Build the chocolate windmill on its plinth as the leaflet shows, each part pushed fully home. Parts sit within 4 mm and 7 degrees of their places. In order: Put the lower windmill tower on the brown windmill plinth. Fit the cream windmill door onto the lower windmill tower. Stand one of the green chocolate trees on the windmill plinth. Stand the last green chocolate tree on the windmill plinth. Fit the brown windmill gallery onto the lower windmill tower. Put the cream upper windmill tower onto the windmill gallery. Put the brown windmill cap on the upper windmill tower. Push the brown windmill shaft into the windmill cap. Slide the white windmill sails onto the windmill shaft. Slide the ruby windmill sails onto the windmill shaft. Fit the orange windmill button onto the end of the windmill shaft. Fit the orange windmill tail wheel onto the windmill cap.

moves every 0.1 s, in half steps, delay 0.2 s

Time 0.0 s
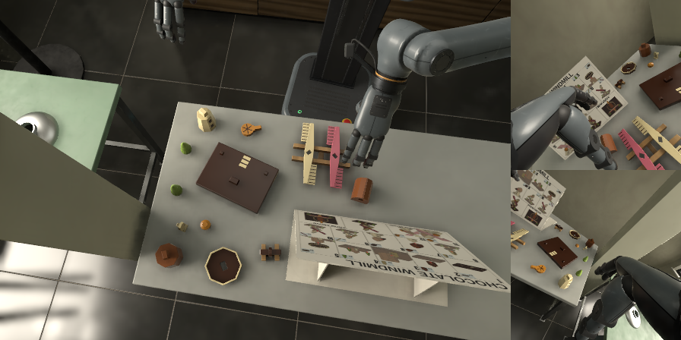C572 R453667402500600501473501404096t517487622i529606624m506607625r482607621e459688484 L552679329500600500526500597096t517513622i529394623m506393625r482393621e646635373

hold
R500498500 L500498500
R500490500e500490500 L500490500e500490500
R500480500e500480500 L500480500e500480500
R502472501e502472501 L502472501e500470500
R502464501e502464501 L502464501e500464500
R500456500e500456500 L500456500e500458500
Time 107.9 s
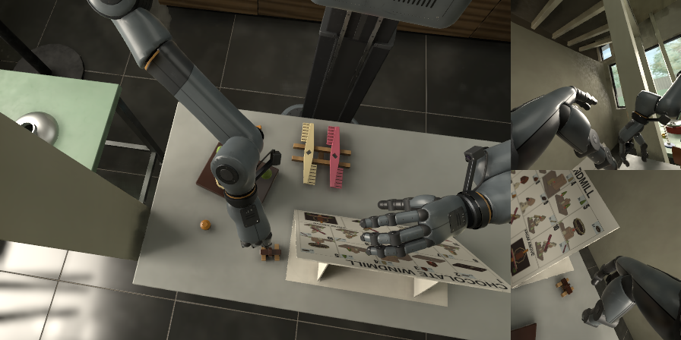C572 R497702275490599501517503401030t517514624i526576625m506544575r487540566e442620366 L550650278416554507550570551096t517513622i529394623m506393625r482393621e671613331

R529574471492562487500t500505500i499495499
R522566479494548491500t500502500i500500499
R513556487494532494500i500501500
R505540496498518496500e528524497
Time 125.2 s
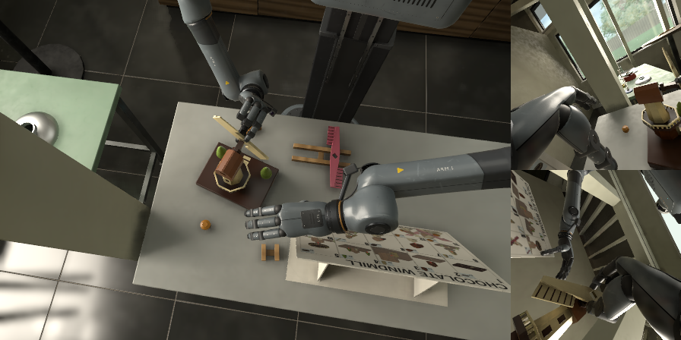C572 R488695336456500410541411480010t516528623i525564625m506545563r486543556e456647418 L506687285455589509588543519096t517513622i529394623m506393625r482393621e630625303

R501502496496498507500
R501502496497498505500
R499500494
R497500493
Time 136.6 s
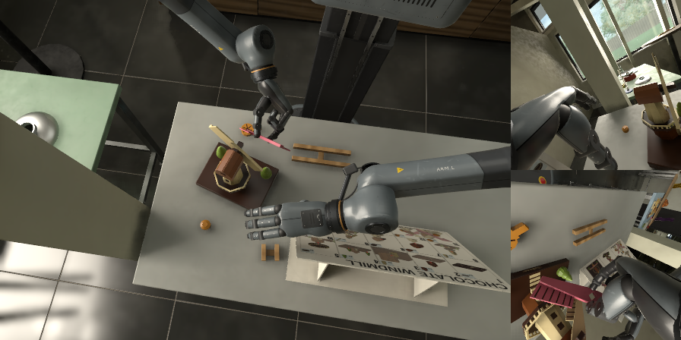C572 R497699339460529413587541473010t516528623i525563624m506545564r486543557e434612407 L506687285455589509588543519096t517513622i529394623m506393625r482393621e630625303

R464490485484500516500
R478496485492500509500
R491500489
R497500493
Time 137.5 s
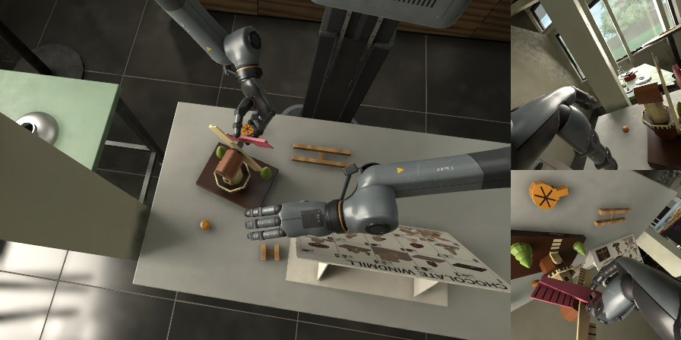C572 R489696336458511410581548468010t516528623i525563624m506545564r486543557e433611407 L506687285455589509588543519096t517513622i529394623m506393625r482393621e630625303

R499500497489500505500
R499500497489498505500
R498500496
R496500492
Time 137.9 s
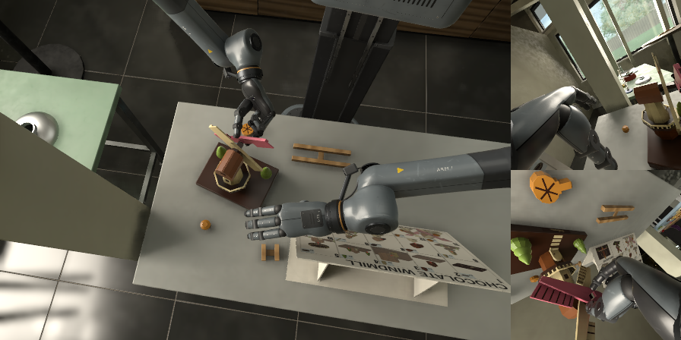C572 R488695335458502409580548465010t516528623i525563624m506545564r486543557e434614407 L506687285455589509588543519096t517513622i529394623m506393625r482393621e630625303

R495500489
R496500492
R496500492
R496500492
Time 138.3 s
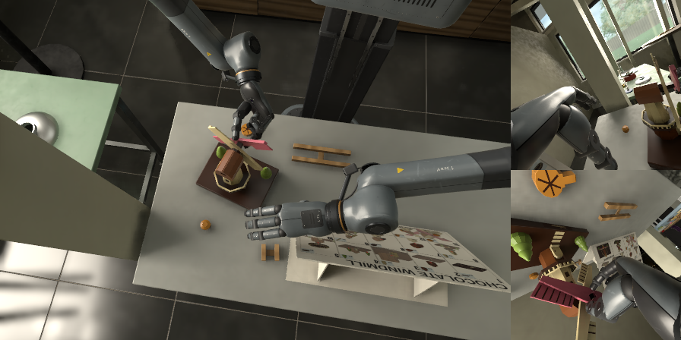C572 R488695333458502409580548465010t516528623i525563624m506545564r486543557e434614407 L506687285455589509588543519096t517513622i529394623m506393625r482393621e630625303

R494500494
R494500494
hold
hold
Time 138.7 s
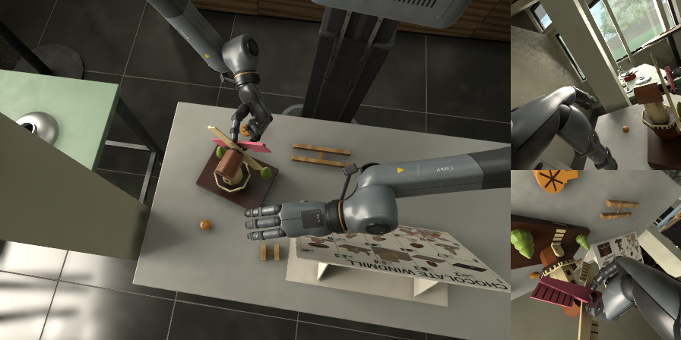C572 R486696332458502409580548465010t516528623i525563624m506545564r486543557e434613406 L506687285455589509588543519096t517513622i529394623m506393625r482393621e630625303

hold
Rt502510498i499490497
Rt500499500i500499500
Ri500501500
Rt500499500i500501500
Rt500499500i500502500
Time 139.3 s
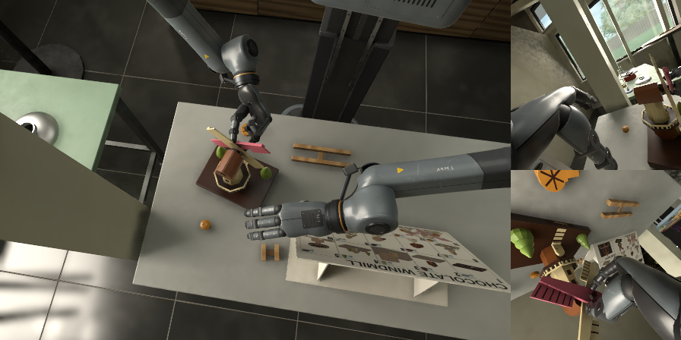C572 R487696332458502409580548465013t516526624i525565625m506545564r486543557e434613406 L506687285455589509588543519096t517513622i529394623m506393625r482393621e630625303

Rt500497500i500502500
Rt501495500i501505500m500499504r500499504
Ri501506500m500500506r500499505
Rt501496500i500504500m500500506r500499505
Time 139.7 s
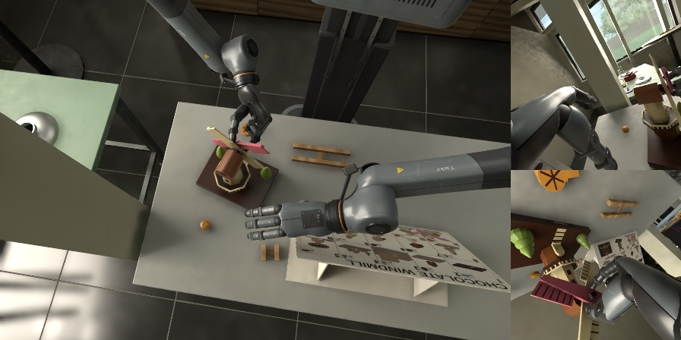C572 R487696332458502409580548465017t516523624i525567625m506545565r486543558e434613406 L506687285455589509588543519096t517513622i529394623m506393625r482393621e630625303

Ri500501500m500500506r500499505
R501498503499500497500t500499500m500499505r500499504
R505498511496500492500m500499504r500499504
R507500514491502482500t500501500e502508494
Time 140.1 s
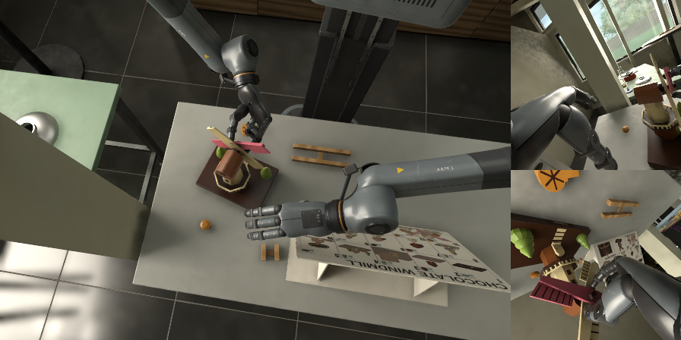C572 R487695332458502409581547464021t517520624i526571625m506544573r487541564e434613406 L506687285455589509588543519096t517513622i529394623m506393625r482393621e630625303

R507500512482504466500t500502500
R503500507475504452500
R501500503469504443500
R500500500467504439500
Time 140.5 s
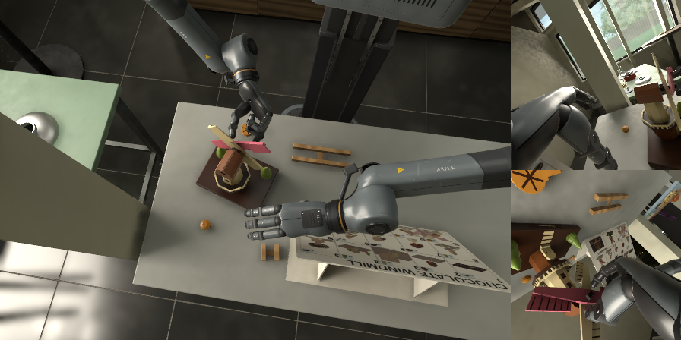C572 R488695334457502410588522458020t517521624i526571625m506544575r487540567e435617405 L506687285455589509588543519096t517513622i529394623m506393625r482393621e630625303

R500498500466506436500
R502498501468506437500
R502500501468504440500
R500500500473504450500
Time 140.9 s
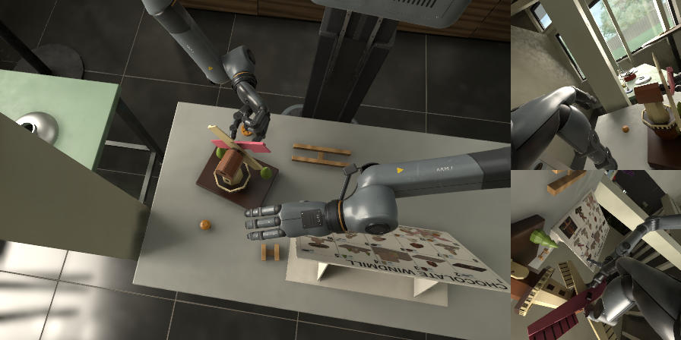C572 R487694335454501411582463457019t517522624i526571625m506544575r487540567e439628404 L506687285455589509588543519096t517513622i529394623m506393625r482393621e630625303

R499500502481504463500
R500500500490504479500
R500500500496502492500
hold
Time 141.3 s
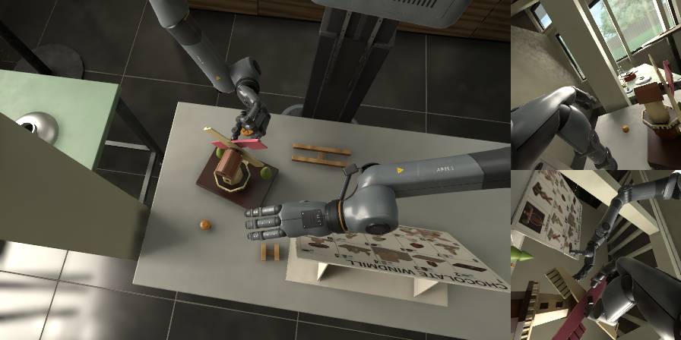C572 R487694335452502412570440461019t517522624i526571625m506544575r487540567e443635404 L506687285455589509588543519096t517513622i529394623m506393625r482393621e630625303

Ri500499500
hold
R498498499
R498496496
R497498493e495496489
R496500492
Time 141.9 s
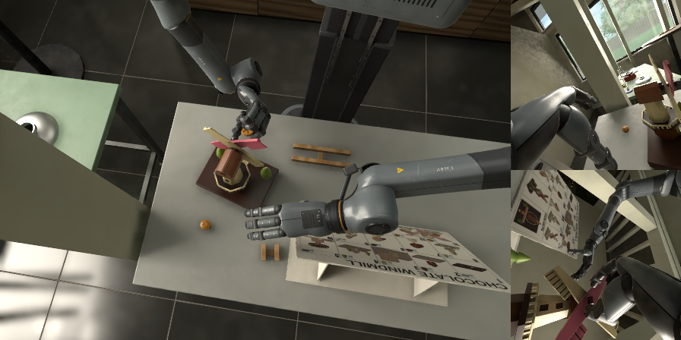C572 R487694334452501412569439461019t517522624i526571625m506544575r487540567e443635404 L506687285455589509588543519096t517513622i529394623m506393625r482393621e630625303

R496500492
hold
hold
hold
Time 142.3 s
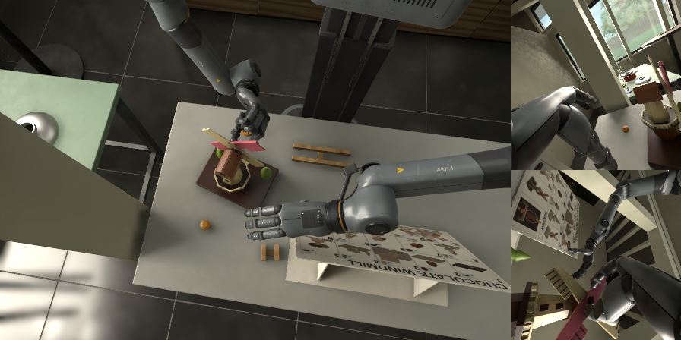C572 R487694333452501412570440461019t517522624i526571625m506544575r487540567e443635402 L506687285455589509588543519096t517513622i529394623m506393625r482393621e630625303

hold
R501500503
R505498511
R511498522
R516500533
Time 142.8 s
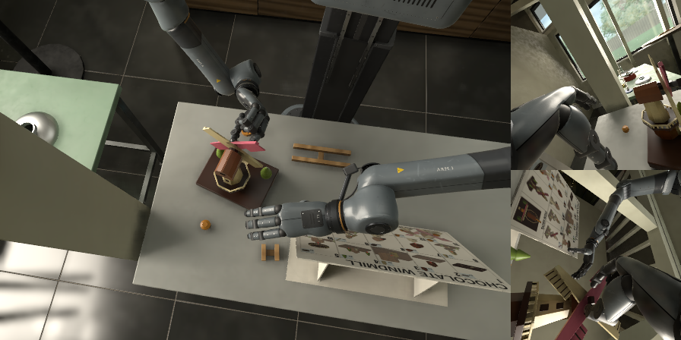C572 R487694334452501412569440461019t517522624i526571625m506544575r487540567e443635403 L506687285455589509588543519096t517513622i529394623m506393625r482393621e630625303

R519500537
R516500533
R513500523
R508500513
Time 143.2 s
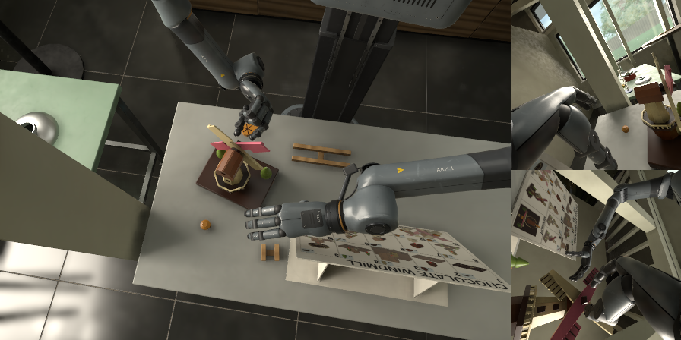C572 R490694341452502412569440461019t517522624i526570625m506544575r487540567e444636405 L506687285455589509588543519096t517513622i529394623m506393625r482393621e630625303

R506500506
hold
hold
hold
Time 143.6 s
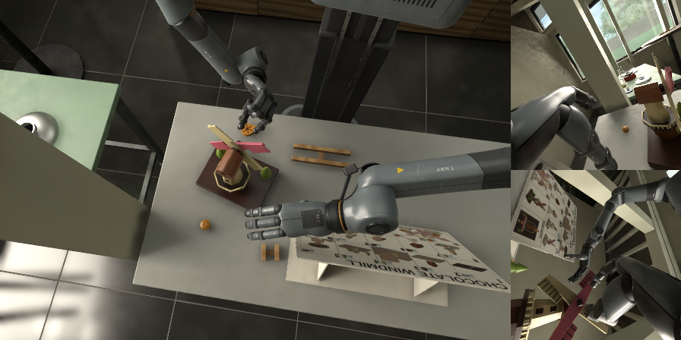C572 R492694343452501412569440461019t517522624i526570625m506544575r487540567e444636406 L506687285455589509588543519096t517513622i529394623m506393625r482393621e630625303

Rt500499500i500502500m500500501
Rt500492502i501511502m500501512
Rt499480501i502523501m500510531
Rt500474499i503527499m500538545
Rt500474497i502523497m500560536
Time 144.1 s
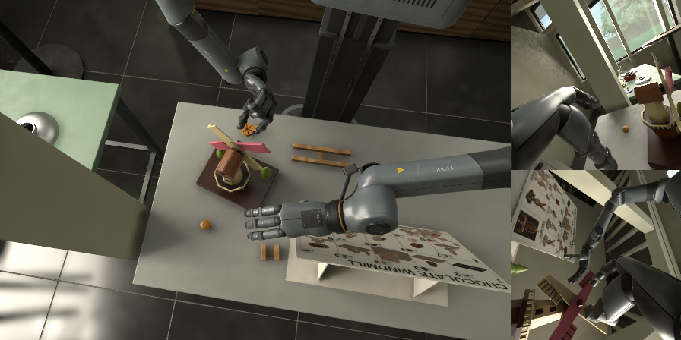C572 R492694343452501412569440461034t517513625i527582627m506544589r487540567e444636406 L506687285455589509588543519096t517513622i529394623m506393625r482393621e630625303

Rm500544517
Ri501506498m500525501
Rm500511498
hold
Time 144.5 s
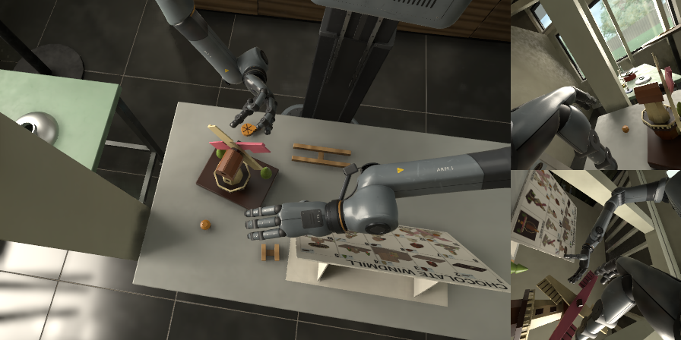C572 R492694343452501412569440461096t517488622i529604624m506601625r487540567e444636406 L506687285455589509588543519096t517513622i529394623m506393625r482393621e630625303

R485502504506504506500t500504501i500496500m500492500
R461506512518512517500t500510501i499491500m500487500
R436510517528518526500t500515501i499490499m500487500
R416514521535524534500t500514500m500488500
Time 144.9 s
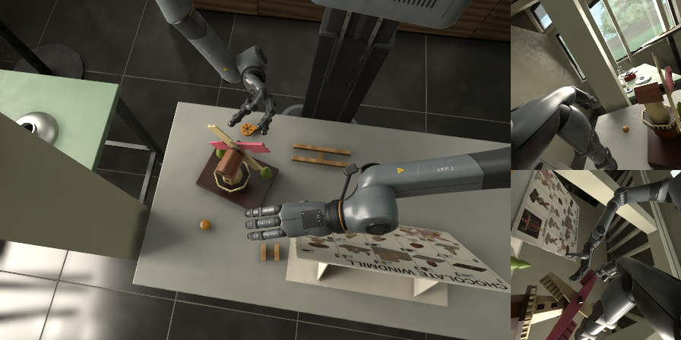C572 R486695345447505416572449452084t517495623i528595626m506595624r487540567e443634408 L506687285455589509588543519096t517513622i529394623m506393625r482393621e630625303

R404516524541528540500t500513500i499493499m500488500
R398518525545530545500t500512500i499490500m500489500
R395520523545530545500t500507500i499494500m500495500
R394522525546530543500t500504500i499495500m500497500e487454508
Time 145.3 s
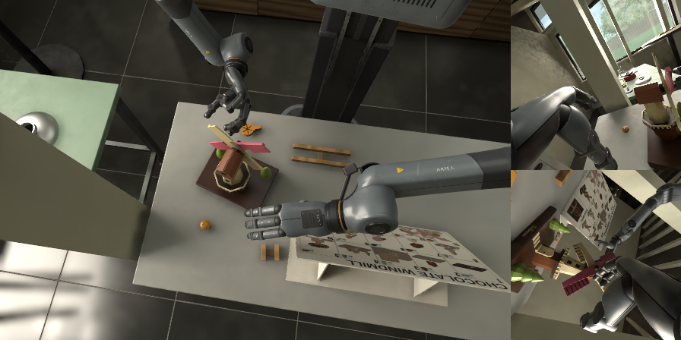C572 R466699349430509429570485430058t517509623i527586625m506582624r487540567e437621413 L506687285455589509588543519096t517513622i529394623m506393625r482393621e630625303

R394520525547532541500i500499500e489460502
R395520523549532538500t500507500i500496500m500496500r500500498
R395522523551532535500t500501500i500499500m500499500r500499500
R393522522552534533500t500506500i500496500m500498500r500500499
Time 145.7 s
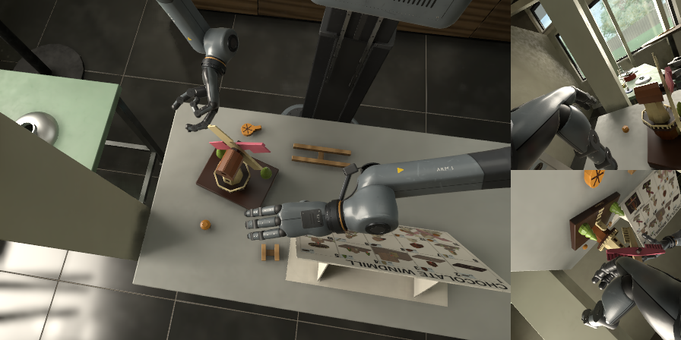C572 R439704356412505453545538419047t517516623i527580625m506578624r487540566e435612415 L506687285455589509588543519096t517513622i529394623m506393625r482393621e630625303

R394520518553534529500t500498500i500499500m500502500r500500501
R399520514556534521500
R405520505557534512500i500501500
R416520496557536502500t500498500e492492468
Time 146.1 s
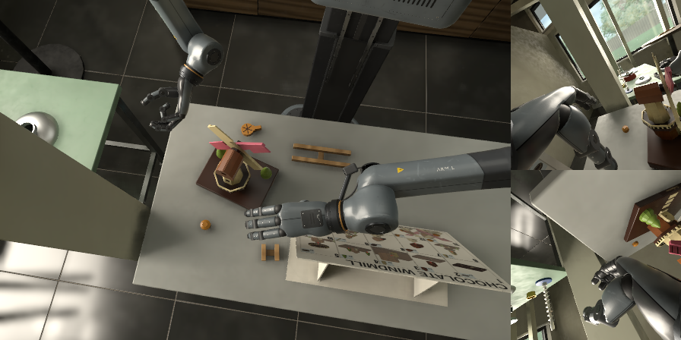C572 R418708360403500474518571432047t517516623i526579625m506579624r487540566e434608414 L506687285455589509588543519096t517513622i529394623m506393625r482393621e630625303

R439520480553536485500
R466520460546532468500
R499516441533526455500
R530510424521522447500
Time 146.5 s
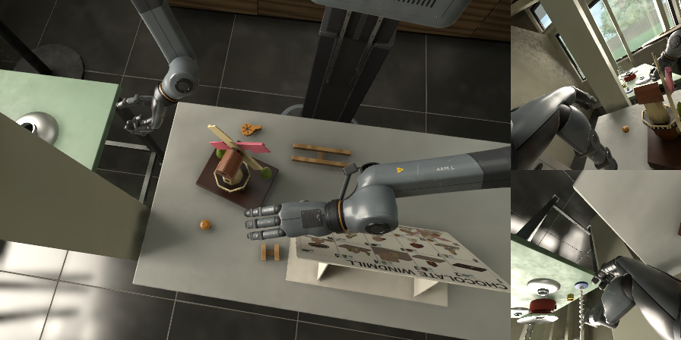C572 R404713358401514501512592462049t517514623i527579625m506580624r487540567e433606407 L506687285455589509588543519096t517513622i529394623m506393625r482393621e630625303

R553506415510518442500
R563504410504516440500
R567502405499512441500
R568500406495510443500
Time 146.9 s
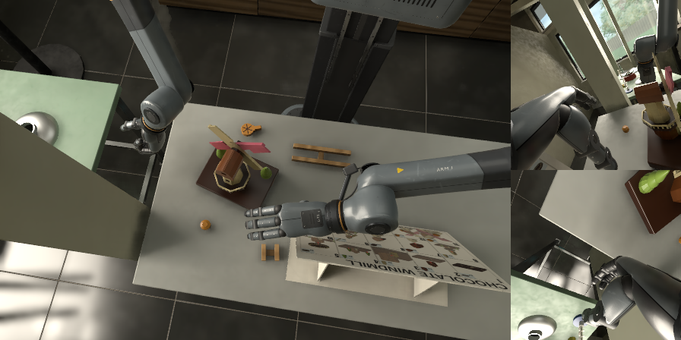C572 R414716341416551517545584468049t517514623i527579625m506580624r487540567e432605397 L506687285455589509588543519096t517513622i529394623m506393625r482393621e630625303

R569500409491508448500
R571500410489508452500
R571500410485506454500
R569500412484506456500
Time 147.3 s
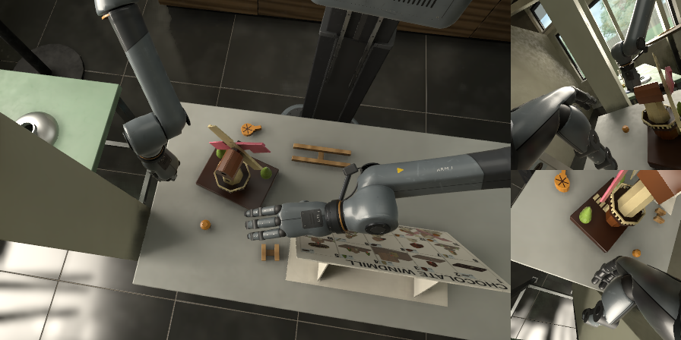C572 R433717319446583516573555460049t517514623i527579625m506580624r487540567e432607388 L506687285455589509588543519096t517513622i529394623m506393625r482393621e630625303

R568500413484506456500
R568500413484504456500
R564504420485504458500
R559512431487504462500
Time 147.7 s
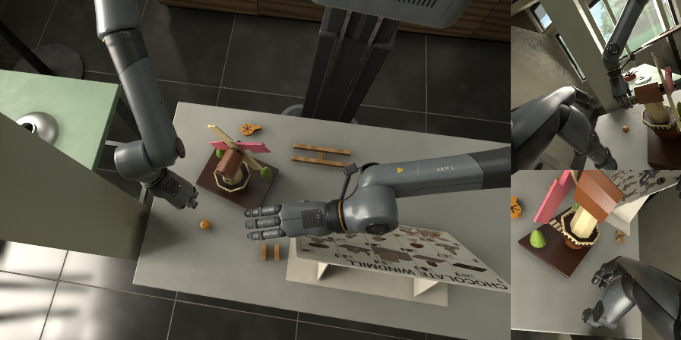C572 R449718299477597507585524453049t517514623i527579625m506580624r487540567e436614379 L506687285455589509588543519096t517513622i529394623m506393625r482393621e630625303

R549520446490502469500
R534524460493502478500
R520524475496502488500
R510520490
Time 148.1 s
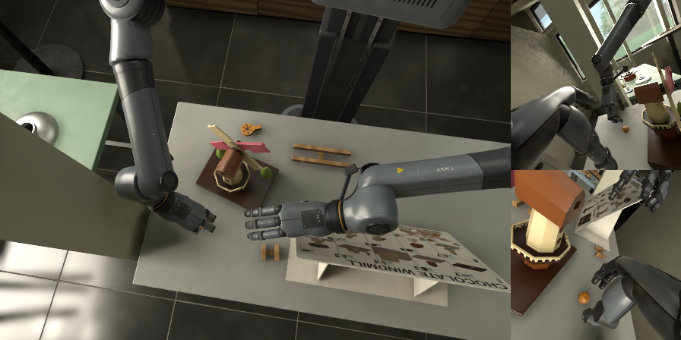C572 R458722289496600502587504451049t517514623i527579625m506580624r487540567e442625371 L506687285455589509588543519096t517513622i529394623m506393625r482393621e630625303

R503514499498500499500
hold
hold
hold
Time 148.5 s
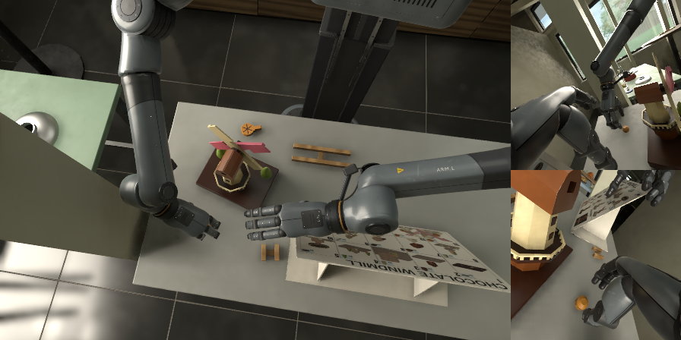C572 R460725287499600500587501450049t517514623i527579625m506580624r487540567e445628369 L506687285455589509588543519096t517513622i529394623m506393625r482393621e630625303

hold
R500518500e506504492
R500534500500502500500e515514486
R500542500
R503542499500502500500
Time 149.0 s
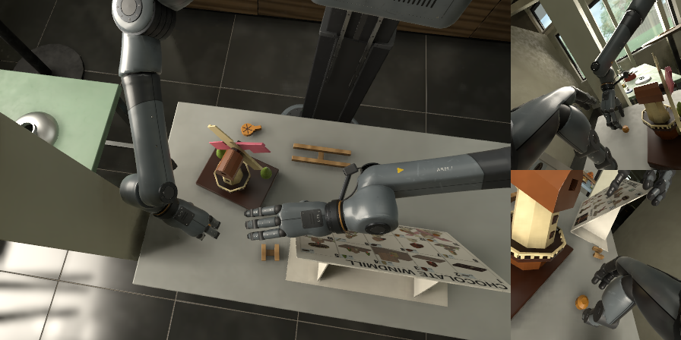C572 R459729288499600501587501450049t517514623i527579625m506580624r487540567e446629368 L506687285455589509588543519096t517513622i529394623m506393625r482393621e630625303

R502534501
R500520500
hold
hold
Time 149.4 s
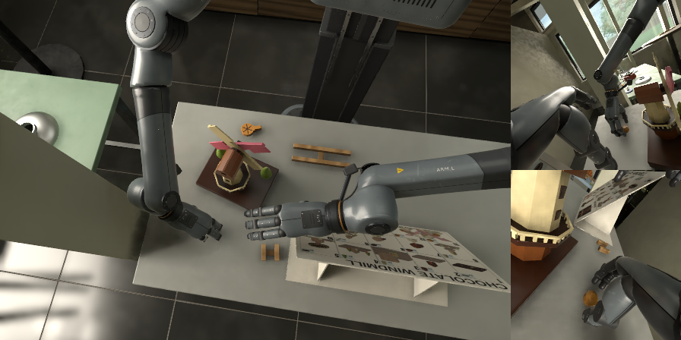C572 R460736287499600501586501449049t517514623i527579625m506580624r487540567e451634365 L506687285455589509588543519096t517513622i529394623m506393625r482393621e630625303

R499500502
hold
Rt500503500i500497500m500498500
Rt500509500i499492500m500492500
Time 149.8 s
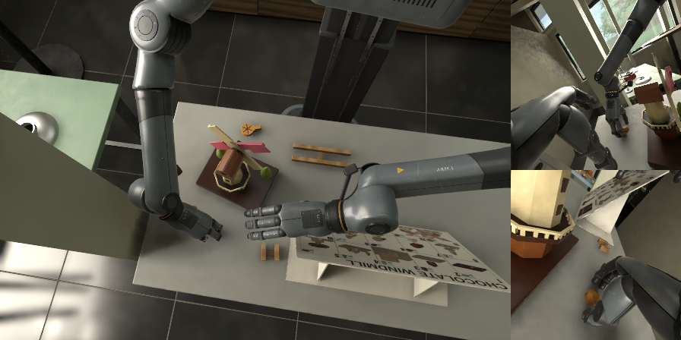C572 R460736288499600501586501449049t517514623i527579625m506580624r487540567e451634365 L506687285455589509588543519096t517513622i529394623m506393625r482393621e630625303

Rt500512500i499488500m500488500
Rt500511500i499488500m500488500
Rt500510500i499488500m500488500
Rt500509500i500495500m500490500
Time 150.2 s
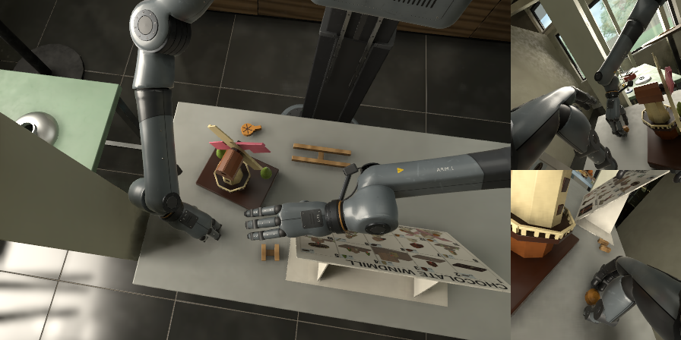C572 R460736287499600501586501449031t517523623i526570625m506570624r487540567e451634365 L506687285455589509588543519096t517513622i529394623m506393625r482393621e630625303

Rt500499500i500498500m500501500
Rt501505498i500497498m500500498r500500499
Rt501510497i500494498m500497498r500500497
Rt502514496i499493498m500495498
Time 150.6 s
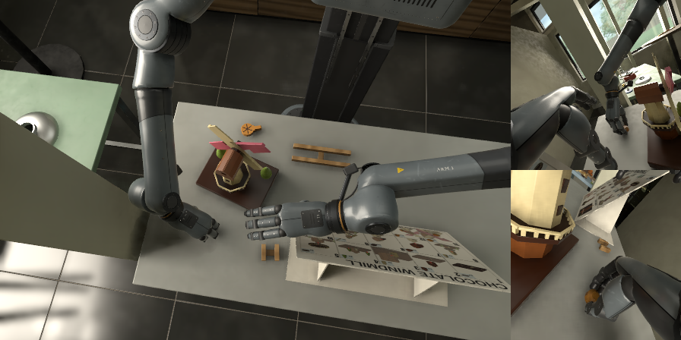C572 R460736287499600501586501449024t516525624i525566625m506565625r487540567e451634365 L506687285455589509588543519096t517513622i529394623m506393625r482393621e630625303

Rr500500497
R500496500t501513497i499492498m500494498r500500497
R501478498498498503500t501512497i499491498r500500497
R502458497499498509500r500500497
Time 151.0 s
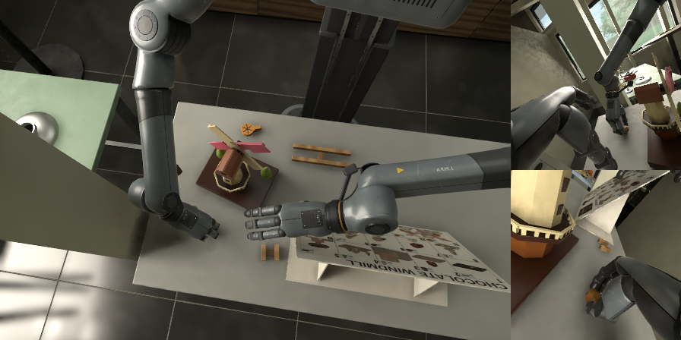C572 R460736288499600501586501449021t517527623i525566625m506564624r487540563e451634365 L506687285455589509588543519096t517513622i529394623m506393625r482393621e630625303

R507434497497494519500
R512416496495490533500r500501497e448418520
R518404498491488545500e452406518
R524398500490484554500e466420515
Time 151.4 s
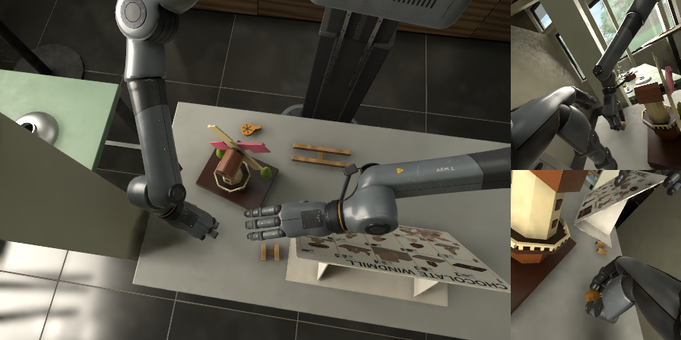C572 R460723286484599497587513453021t517527623i525565625m506564624r487541559e442622370 L505687285455589509588543519096t517513622i529394623m506393625r482393621e630625303

R527396499487482559500r500501499
R526392498485482562500
R520400509479482563500
R517402521472480563500
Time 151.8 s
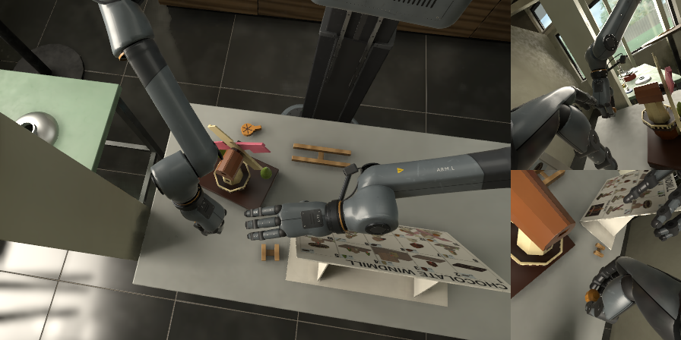C572 R464700286445582484580546461021t517527623i525565625m506564624r487542557e436608373 L506687285455589509588543519096t517513622i529394623m506393625r482393621e630625303

R513414538462478559500
R511420548456476557500
R510426560452474557500
R507428565449472557500
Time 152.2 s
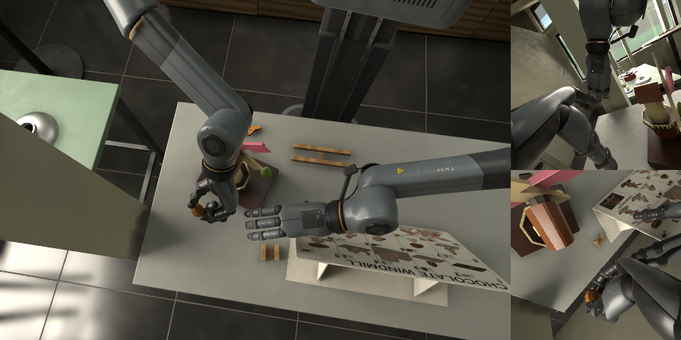C572 R466679292422543455561566457021t517527623i525565625m506564624r487542557e433605383 L506687285455589509588543519096t517513622i529394623m506393625r482393621e630625303

R504432565446472558500
R503434563447474556500
R504442555454476551500
R501450549460478545500e501486527
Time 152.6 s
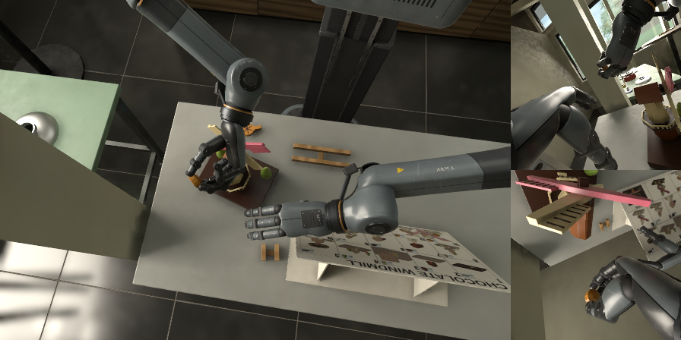C572 R468661306427489433545567441021t517527623i525565625m506564624r487542557e431604396 L506687285455589509588543519096t517513622i529394623m506393625r482393621e630625303

R500464536469486535500e500490514
R498476521480492523500
R499488509491496513500
R498498503
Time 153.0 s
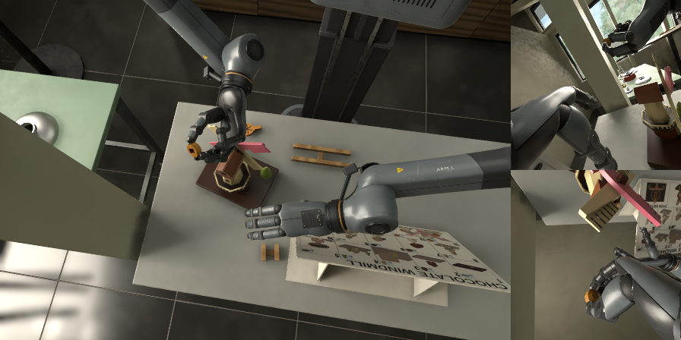C572 R469652313441459431538562431021t517527623i525565625m506563624r487542557e431601401 L506687285455589509588543519096t517513622i529394623m506393625r482393621e630624303

R497500501499500502500
hold
R500500500
hold
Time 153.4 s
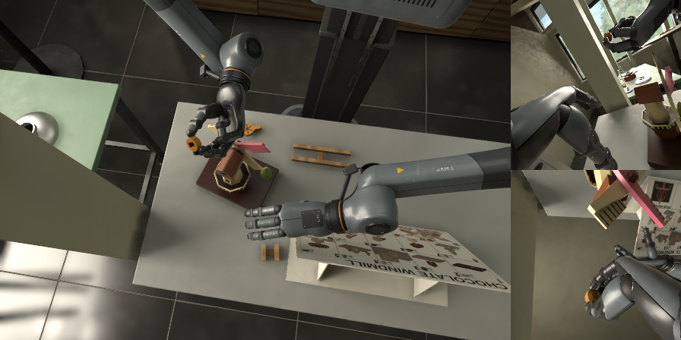C572 R468651314444455431536562430021t517527623i525565625m506563624r487542557e431601401 L506687285455589509588543519096t517513622i529394623m506393625r482393621e630625303

R503502499
R524506500507492493500
R550514500518484483500
R573522503528476473500
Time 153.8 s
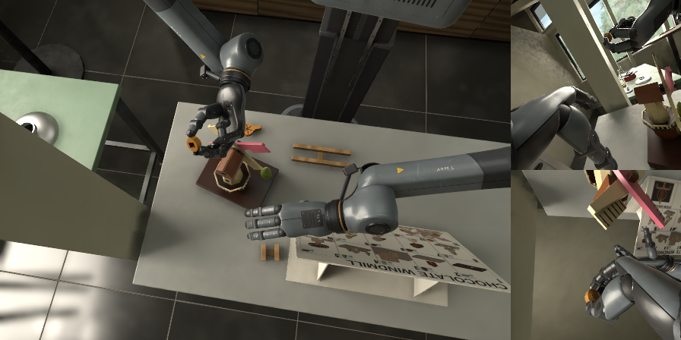C572 R471652314444457429539562432021t517527623i525565625m506563624r487542557e431601401 L506687285455589509588543519096t517513622i529394623m506393625r482393621e630625303

R589526504532470466500
R597528503536466464500
R600532502539464464500
R601532501540464462500e498494482
